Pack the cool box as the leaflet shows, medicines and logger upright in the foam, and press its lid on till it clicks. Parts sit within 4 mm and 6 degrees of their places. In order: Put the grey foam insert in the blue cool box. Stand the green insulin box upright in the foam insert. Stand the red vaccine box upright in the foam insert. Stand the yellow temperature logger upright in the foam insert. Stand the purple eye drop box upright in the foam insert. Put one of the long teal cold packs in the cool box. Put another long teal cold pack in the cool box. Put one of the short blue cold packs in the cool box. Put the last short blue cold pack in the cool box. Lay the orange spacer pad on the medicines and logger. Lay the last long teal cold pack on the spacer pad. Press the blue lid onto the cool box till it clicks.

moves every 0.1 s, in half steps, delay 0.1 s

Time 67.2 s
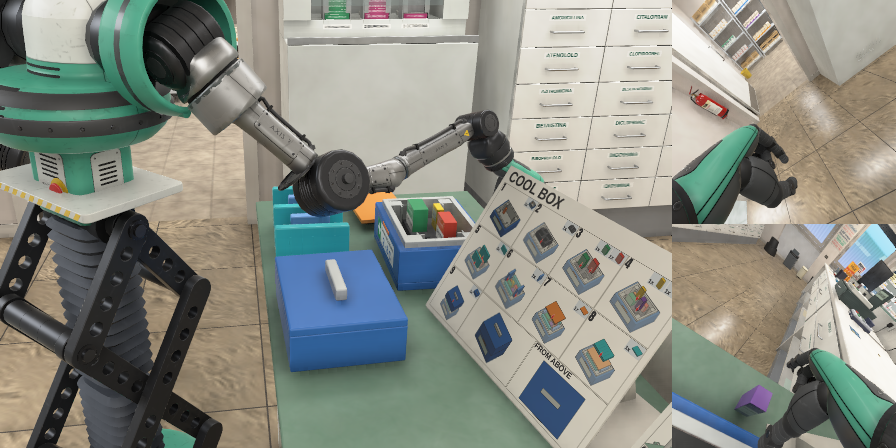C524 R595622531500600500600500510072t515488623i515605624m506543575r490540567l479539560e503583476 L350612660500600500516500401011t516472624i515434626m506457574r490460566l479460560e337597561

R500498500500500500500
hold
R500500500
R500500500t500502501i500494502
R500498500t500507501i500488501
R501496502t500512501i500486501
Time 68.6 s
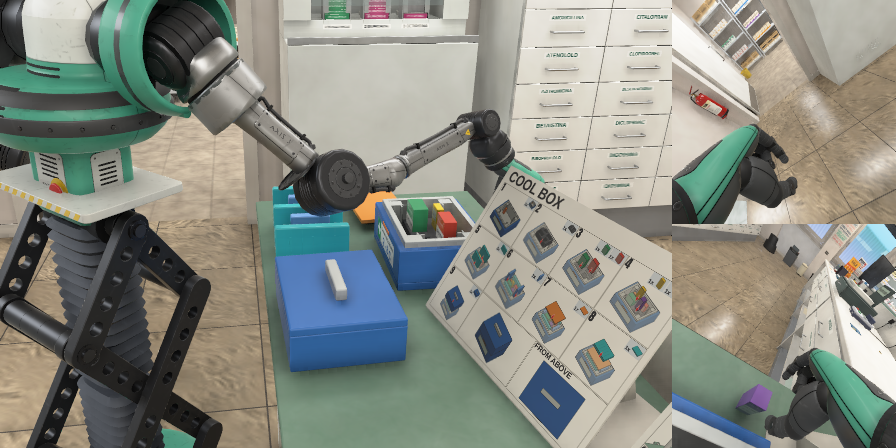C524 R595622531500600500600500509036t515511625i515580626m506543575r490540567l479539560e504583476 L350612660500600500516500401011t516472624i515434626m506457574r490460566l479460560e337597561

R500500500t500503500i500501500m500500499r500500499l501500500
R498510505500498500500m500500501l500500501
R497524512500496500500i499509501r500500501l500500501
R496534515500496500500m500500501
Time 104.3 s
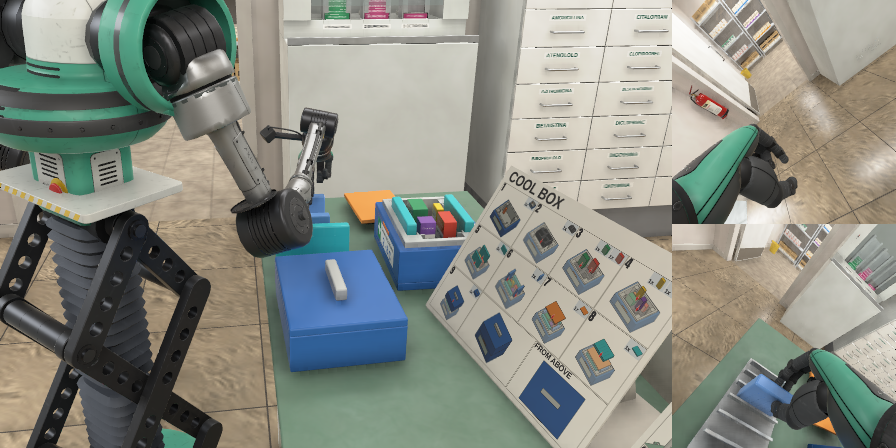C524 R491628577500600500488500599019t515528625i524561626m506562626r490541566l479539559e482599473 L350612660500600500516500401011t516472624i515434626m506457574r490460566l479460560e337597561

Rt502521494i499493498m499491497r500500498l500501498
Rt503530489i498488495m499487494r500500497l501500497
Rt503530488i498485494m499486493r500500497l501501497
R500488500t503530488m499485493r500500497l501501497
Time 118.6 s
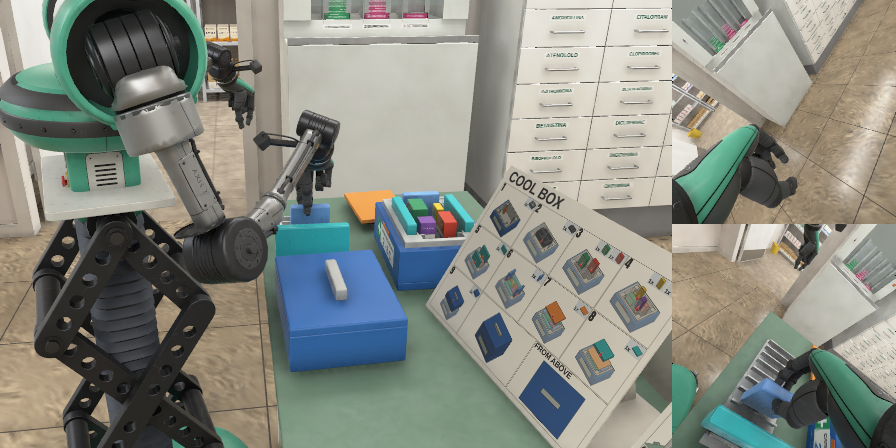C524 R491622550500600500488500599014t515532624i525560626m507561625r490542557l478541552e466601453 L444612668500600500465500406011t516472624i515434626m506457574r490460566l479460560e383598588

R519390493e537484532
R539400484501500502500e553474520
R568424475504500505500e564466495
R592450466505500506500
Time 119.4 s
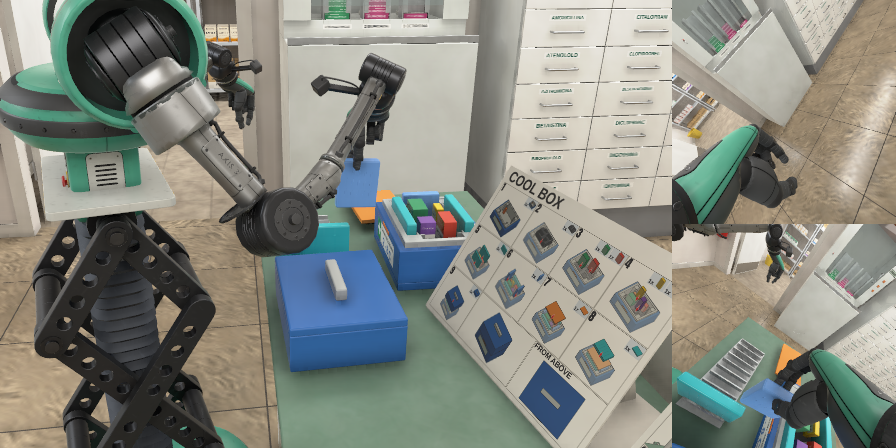C524 R518595540495600506488494599014t515532624i525560626m507561625r490542556l478542551e484591455 L445612668500600500465500406011t516472624i515434626m506457574r490460566l479460560e383598588

R610486460507498506500
R609488459507498506500t505530488
R609486459507500506500
R605488460507500506500
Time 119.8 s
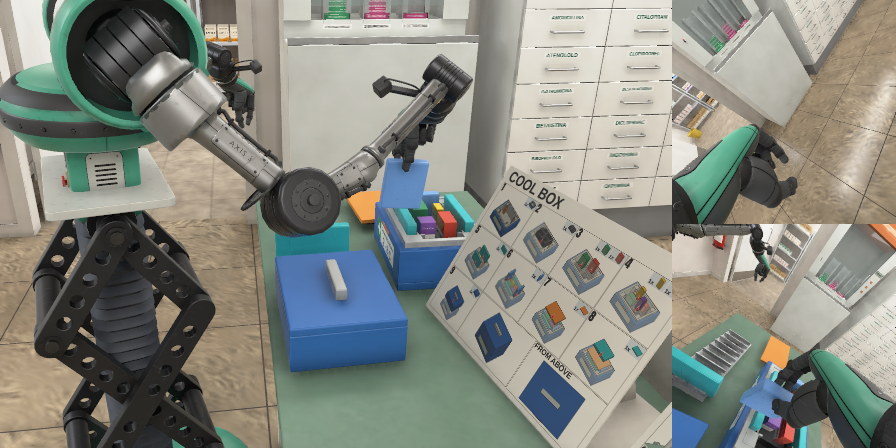C524 R544592531489599511487487598014t515532624i525560626m507561625r490542556l478542551e495580456 L445612668500600500465500406011t516472624i515434626m506457574r490460566l479460560e383598588

R591506464506500504500
R572526471505500502500
R545538484503500501500
R519536493
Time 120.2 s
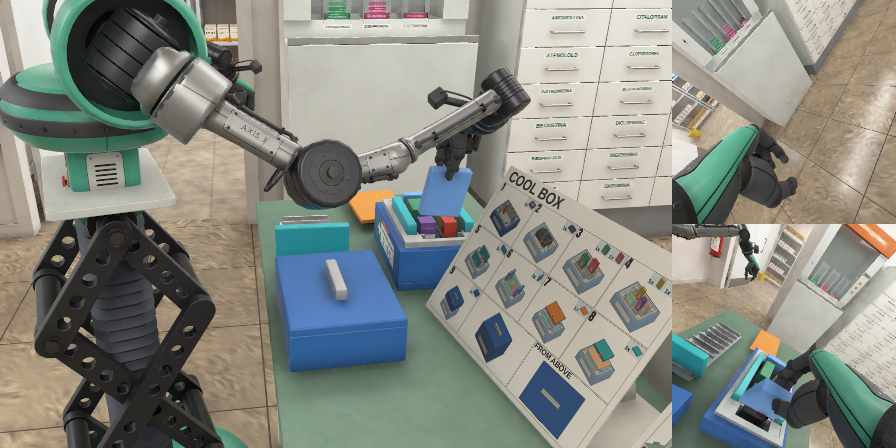C524 R559595525486598515487483598014t515532624i525560626m507561625r490542556l478542551e500573458 L445612668500600500465500406011t516472624i515434626m506457574r490460566l479460560e383598588

R504524498
R498512501
hold
R500500500
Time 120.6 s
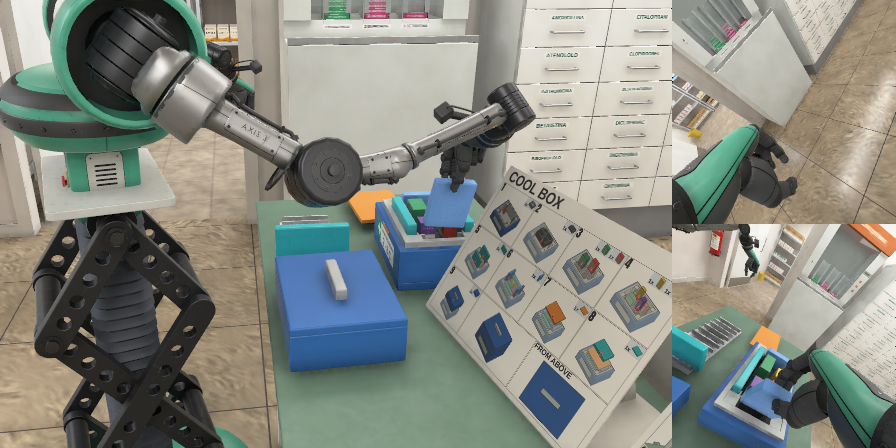C524 R560600525486598515487483598014t515532624i525560626m507561625r490542556l478542551e501573459 L444612668500600500465500406011t516472624i515434626m506457574r490460566l479460560e383598588

Rt506530487
hold
hold
R498506496502506499500
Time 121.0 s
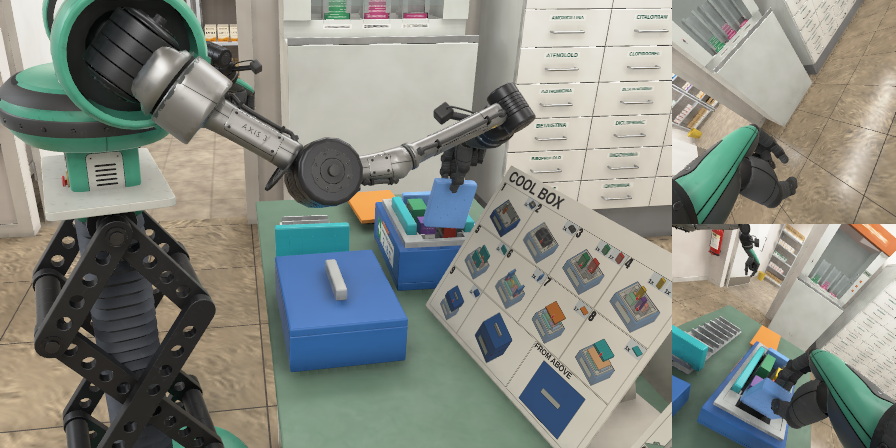C524 R560600525486598515487483598014t516532624i525560626m507561625r490542556l478542551e500573459 L445612668500600500465500406011t516472624i515434626m506457574r490460566l479460560e383598588

R497512493504510498500
R497514493
R499508498
R498508501
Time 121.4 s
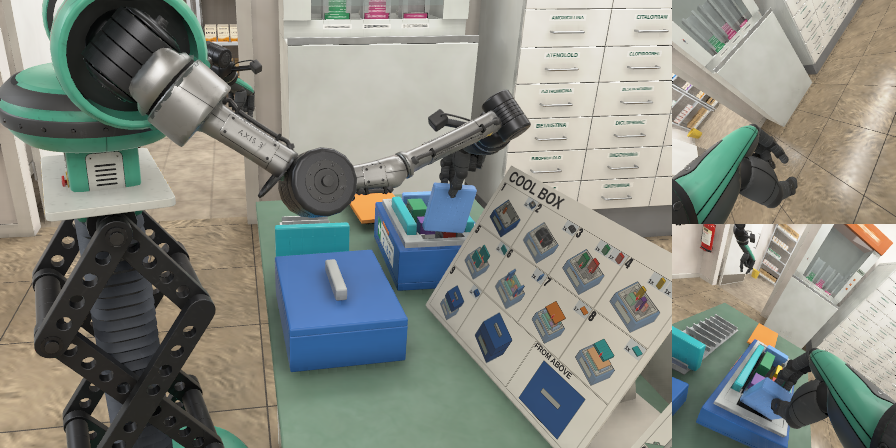C524 R560602524488598517491482598014t516532624i525560626m507561625r490542556l478542551e499576456 L444612668500600500465500406011t516472624i515434626m506457574r490460566l479460560e383598588

R496508502
R498506496
R499502494
R499502498496502500500
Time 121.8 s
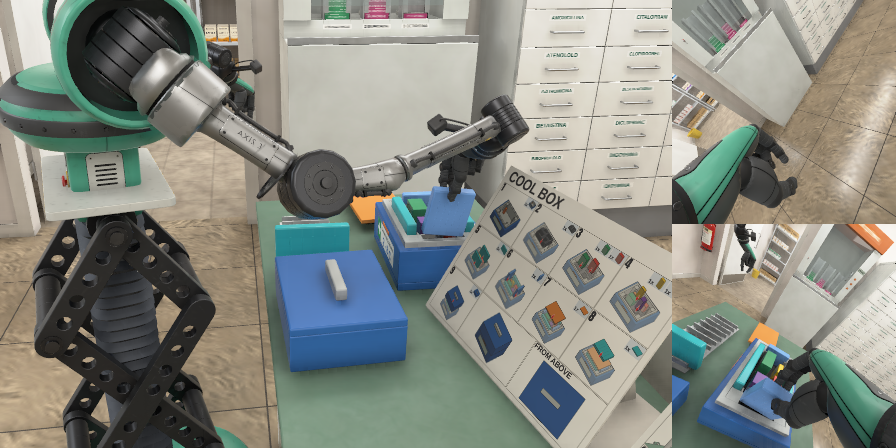C524 R560604524488598517491482598014t516532624i525560626m507561625r490542556l478542551e498577456 L445612668500600500465500406011t516472624i515434626m506457574r490460566l479460560e383598588

R501504506493502499500
R502502510491500500500
R505502511490500498500
R492508510491502486500
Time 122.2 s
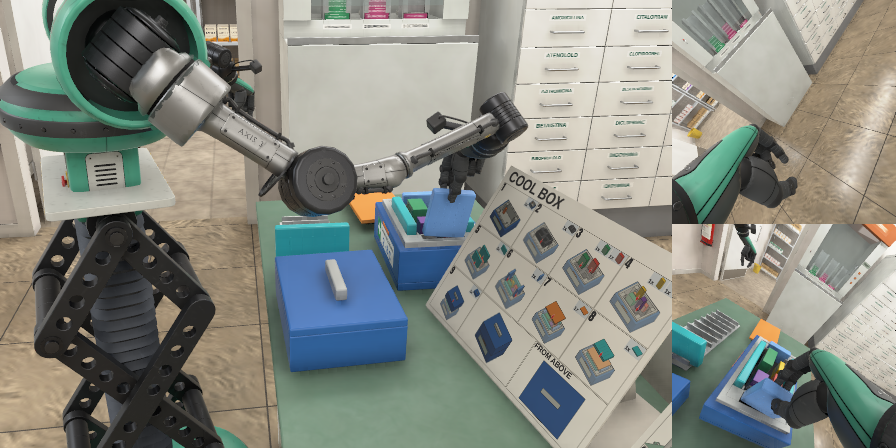C524 R560605525489599511492488599014t516532624i525560626m507561625r490542556l478542551e499575458 L444612668500600500465500406011t516472624i515434626m506457574r490460566l479460560e383598588

R477518508492502477500
R477522508491502480500
R487518510491500489500
R493520510489500496500
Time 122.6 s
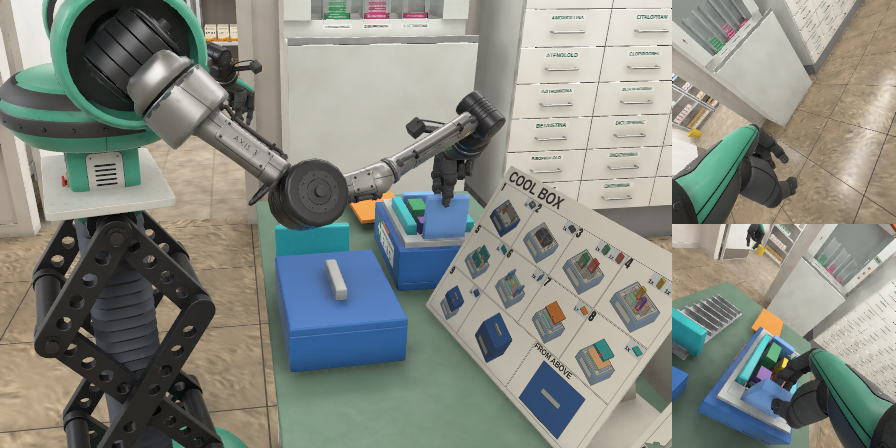C524 R557609527501600506492494599014t516532624i525560626m507561625r490542556l478542551e495580455 L444612668500600500465500406011t516472624i515434626m506457574r490460566l479460560e383598588

R497524508
R500516504496500500500
hold
hold
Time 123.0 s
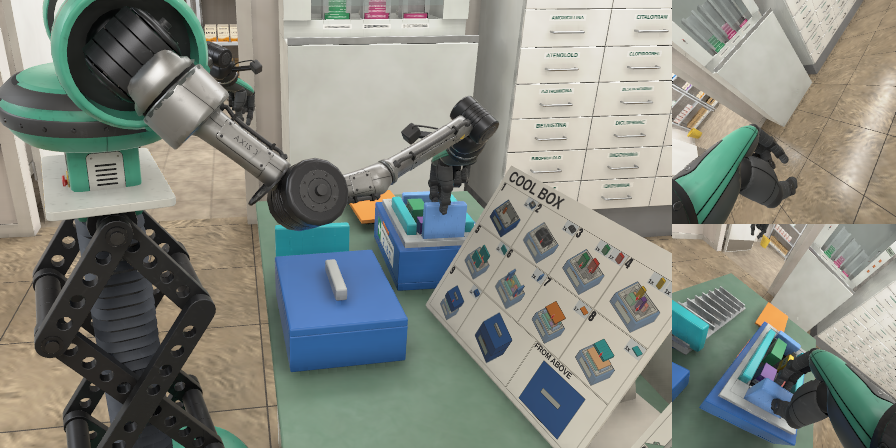C524 R557613528502600501491499600014t516532624i525560626m507561625r490542556l478542551e495580456 L445612668500600500465500406011t516472624i515434626m506457574r490460566l479460560e383598588

hold
hold
Lt499507502i499490500m500499505r500500501
Lt498528501i500473498m498487524r499499515l501502505
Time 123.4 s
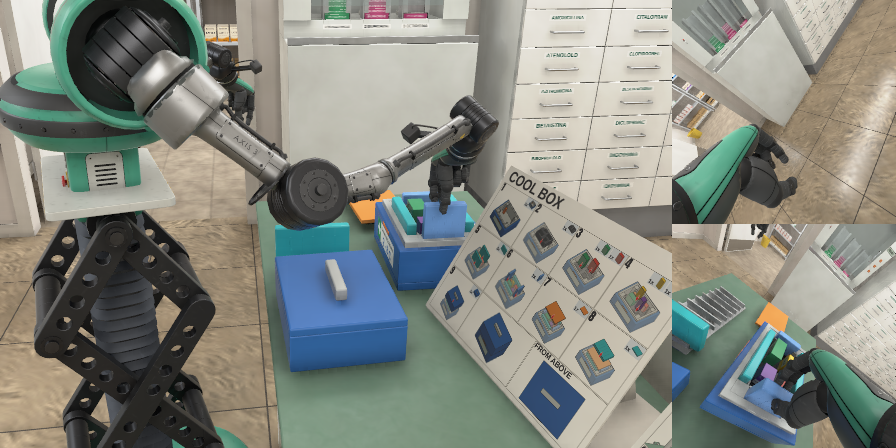C524 R557612528502600501491499600014t516532624i525560626m507561625r490542556l478542551e495580456 L445612668500600500465500406012t516472624i515434626m506457574r490460566l479460560e383598588

Lt498547494i502451489m497454540r497476541l499494529
Lt501552482i502453484m495425528r496434544l494459544
Lt501536482i506466484m500429507r498416519l489421522
Lt498517487r501444499l490426493
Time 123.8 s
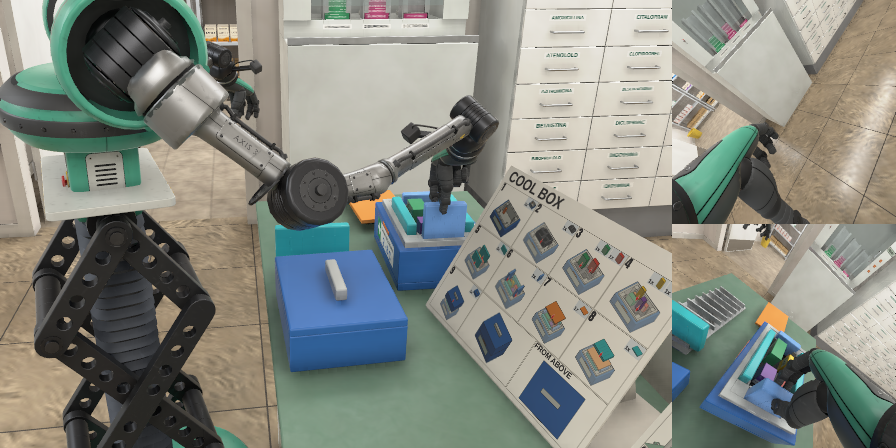C524 R557612528502600501491499600014t516532624i525560626m507561625r490542556l478542551e495580456 L445612668500600500465500406096t515531612i518377611m502385614r486398616l473418606e383598588

Lt500506495m502485494r502478493l496458479
Lt501502497r500489494l501487488
R499502498 L503500497t502497503i500503503m500503503r500496499l502498498
R499522498 L518504487500506500500t500495504i500503502m500502502
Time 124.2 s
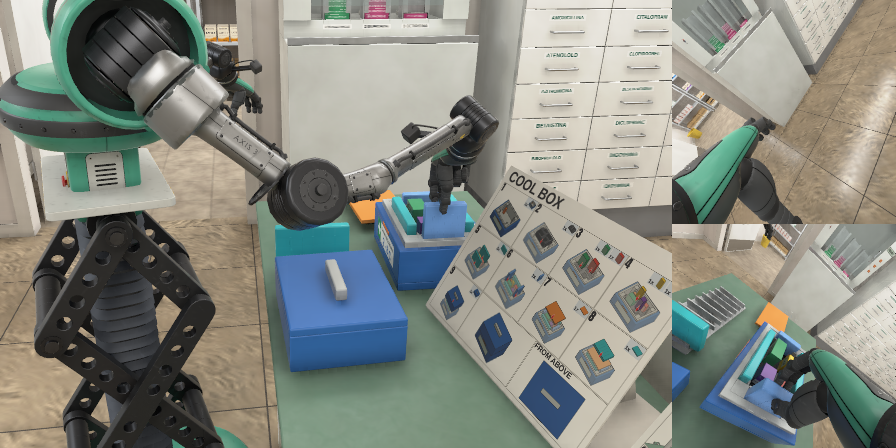C524 R557613528502600501491499600014t516532624i525560626m507561625r490542556l478542551e495580456 L445612668500600500465500406096t515536606i521371608m504370609r488372606l469376585e383598588

R499542498 L540508473500514500500t500498501i500502502m500502502
R500552500 L567516458500522500500t500497502i500503502m500502501
R502548499 L585520445500526500500t500491506i500506504m500504502
R502534499 L593522439500530500500t500499500i500501501m500501501
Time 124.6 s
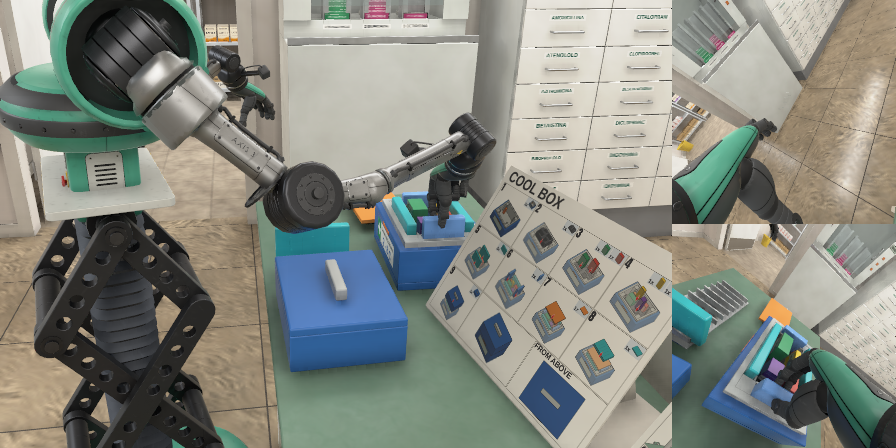C524 R557621528501600501491499600014t516532624i525560626m507561625r490542556l478542551e494582457 L455615661500600500455500411096t515532610i521375611m504374612r488373608l470377587e385598588

R500520500t503523492i497487496m499489495 L594522437499532498500t500503499i500498499m500499500
R499508498t501508498i499496499m499496499 L594524437499532498500t500505497
R499502498t500499500i500501500m500501500 L595524434501530497500t500502499
Rt500499500m500501500 L595524434501530497500
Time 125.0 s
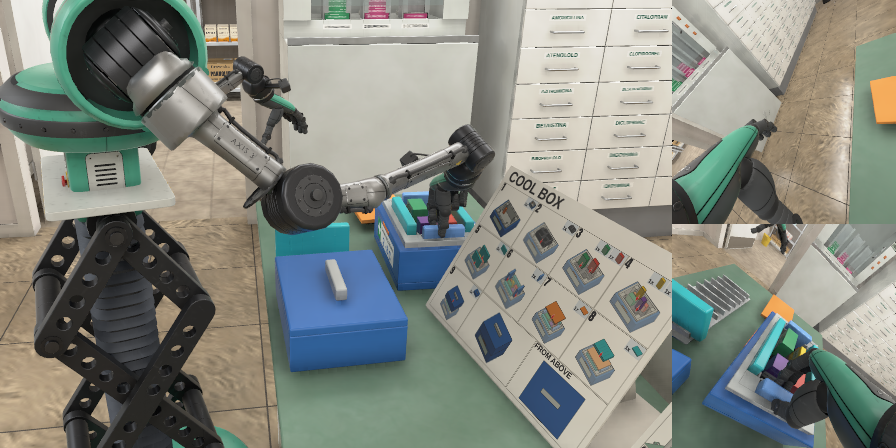C524 R557625528502600501491499600016t515531625i525561626m507562626r490542556l478542551e493582457 L475620648500600500436500424096t515532610i521375611m504374612r488373608l470377587e391599587

Rt501499500i500502500m500501500 L595524434500532500500
R500498500t501498500i500502500m500502500 L596522436500532500500
R499492498t500495499i500506499m500505499r500499502l500499501 L596520436499530498500
R501476497t500496499i499505499m500505499r500497503l501497503 L594520437499530498500
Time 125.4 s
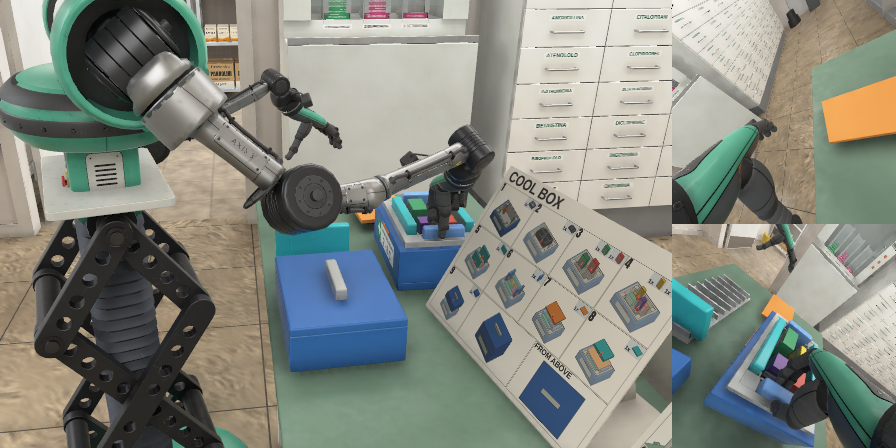C524 R557625528502600501491499600021t516528625i525564626m507564626r490542556l478542551e493583457 L495625634500600500420500440096t515533610i521374611m504374612r488373608l470377587e400599586

R501460493t499498500i499503500m500502500r500498506l500499504 L596522436501532497500
R509440481l501498504 L597522438501532497500
R514426467t500501500r500500503l500499505 L597522438499530498500
R518418459t500501500r500500502 L595520439499530498500
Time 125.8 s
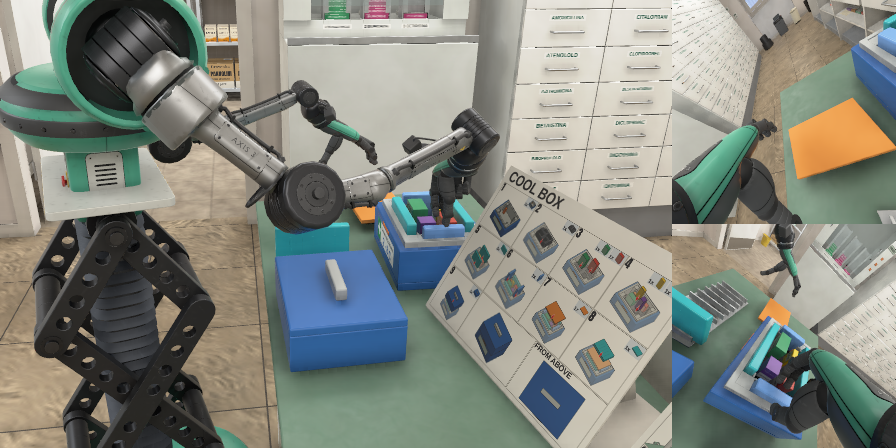C524 R559613524502600501492499600027t515525624i524568626m507567625r490540562l479539556e495580454 L518630619500600500407500462096t515533610i521374611m504374612r488373608l470377587e416596585

R518416454r500500502l500500503 L587520440499528498500e559472508
R521416455r500500502 L564524457501522497500
R518422459r500500502 L537524476501512497500
R514440469r500500502 L516518488
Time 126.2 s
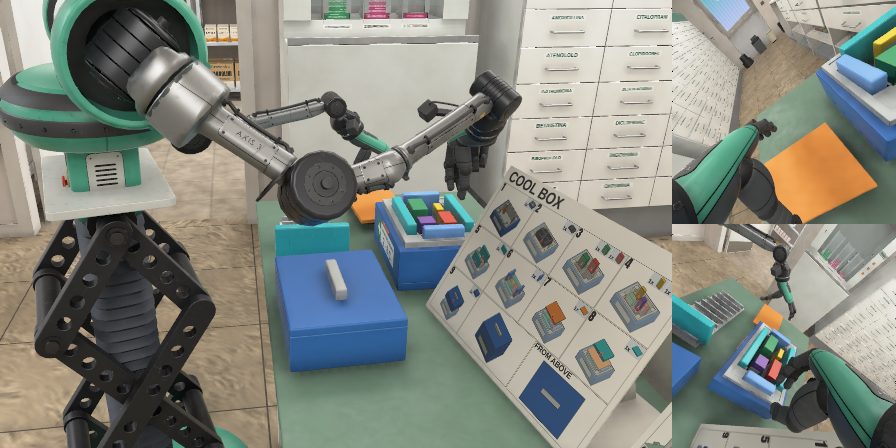C524 R563596515502600501492499600027t515526624i524568626m507567625r490540565l479539559e499574450 L532635610500600500403500478096t515533610i521374611m504374612r488373608l470377587e426592586

R507460481500500500500 L505506497499502498500
R504478489
L501500502
hold
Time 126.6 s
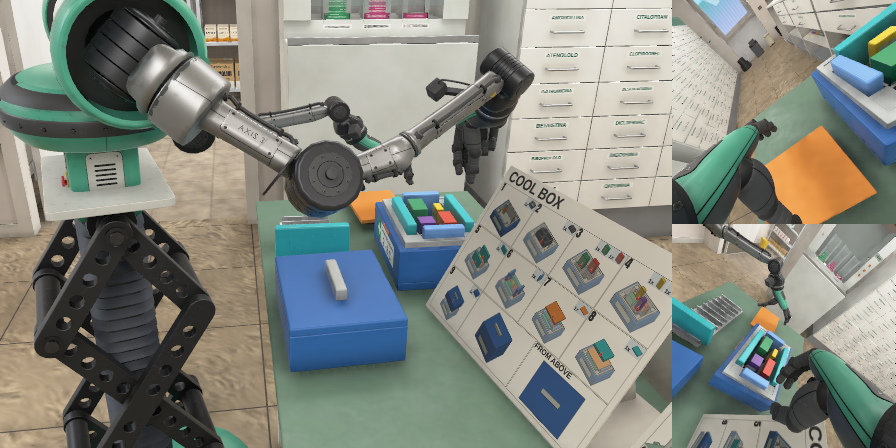C524 R564590512502600501492499600027t515526624i524568626m507567625r490540566l479539559e501572449 L533636609501600500402501479096t515533610i521374611m504374612r488373608l470377587e427591586

R500498500
hold
hold
hold
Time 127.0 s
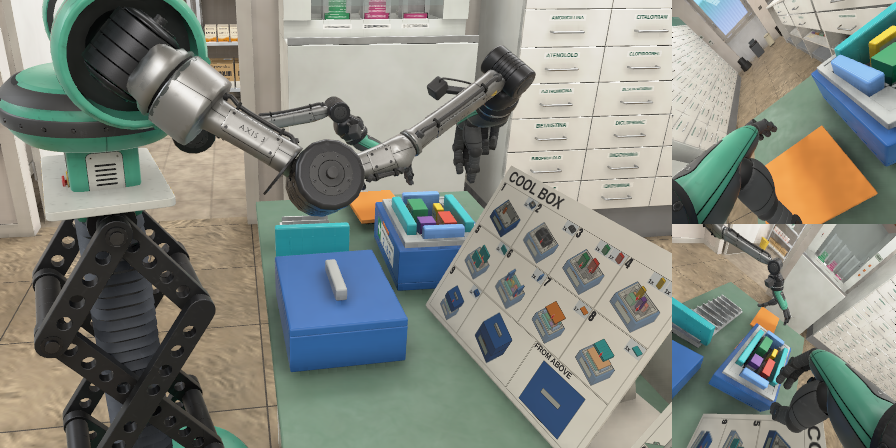C524 R564590512502600501492499600027t515526624i524568626m507567625r490540566l479539559e501572449 L533636609501600500402501478096t515533610i521374611m504374612r488373608l470377587e427591586

hold
hold
L497500499
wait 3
L498516501
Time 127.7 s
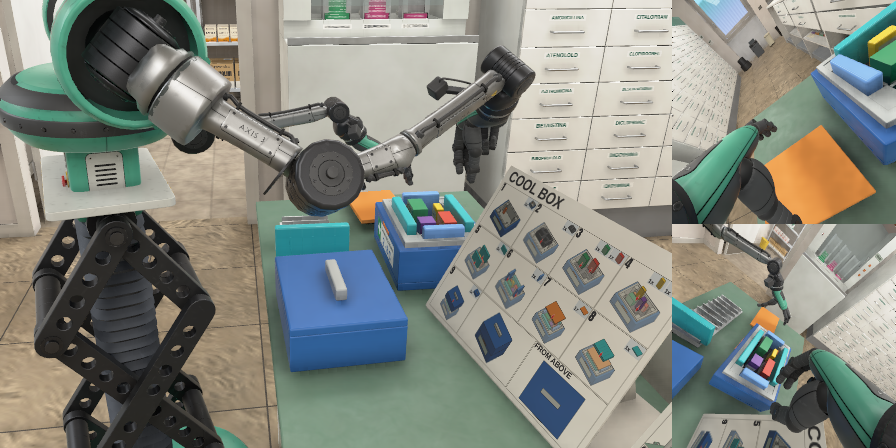C524 R564590512502600501492499600027t515526624i524568626m507567625r490540566l479539559e501572450 L533636609501600500402501478096t515533610i521374611m504374612r488373608l470377587e427592585

L496532502
L496542500e495498509
L498540501e496494515
L499536503
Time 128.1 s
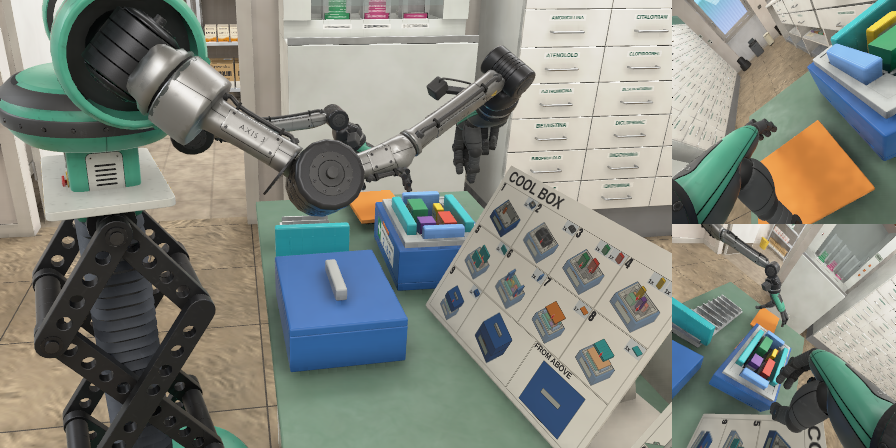C524 R564590512502600501492499600027t515526624i524568626m507567625r490540566l479539559e501571449 L532643609501600500402500479096t515533610i521374611m504374612r488373608l470377587e426591587

L499530498t500498502i500503502m500503502r500502502l501503503
L499520498t500495504i500506504m500506504r500505504l502504505
R499500498 Li500505504
L500502500i500504504m500505504r500505504l501504504
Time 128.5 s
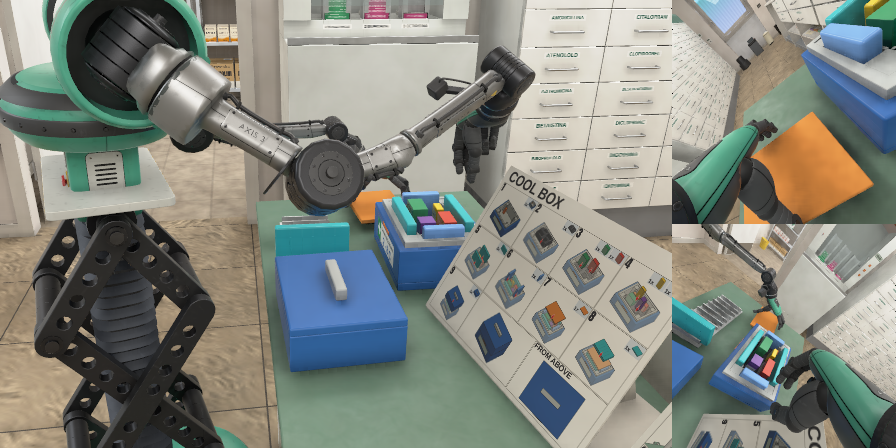C524 R564590512502600501492499600027t515526624i524568626m507567625r490540566l479539559e501572449 L532649609501600500402501478096t515529613i521379614m504378615r488377611l471381590e426591586

Lt500498501i500504503m500504503r500505504l500505505
Li500506504m500505504r500505504l500505505
Lt500498501i500507504m500505503r500505504l500505504
Lt500496502m500505503r500506503l500505504
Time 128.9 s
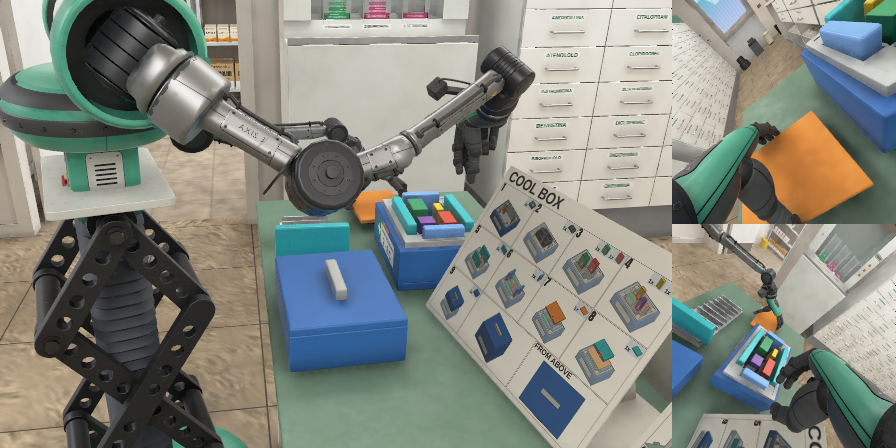C524 R564590512502600501492499600027t515526624i524568626m507567625r490540566l479539559e501572449 L532649609501600500402501478096t515526615i521383618m504383619r488382615l472387596e426591586

Lt500496503m500505503r499506504l500507505
Lt500501500i501500500m500504503r499506503l500507505
Lt500496502i500504502m500501500r500501500l500501501
L500496500t499484505i500509503m500503499r501503501
